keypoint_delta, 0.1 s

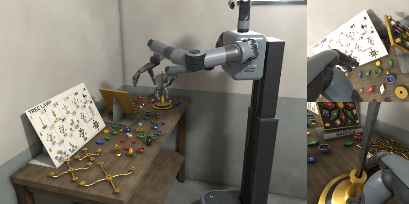R 56 747 2156, 7 88 -46, -99 0 -15, 36, tips 17 20 123, 26 72 125, 6 71 124, -14 43 56. L -59 469 1647, 0 100 0, 100 0 1, 96, tips 17 13 122, 29 -106 123, 6 -107 125, -18 -107 121. Base. Camera 810, -1 34 94, 100 2 0

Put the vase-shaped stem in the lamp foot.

R501501499505499501496499499t500497500i500504500m500504500r500500501 L500499500500501499500501499 B500500500
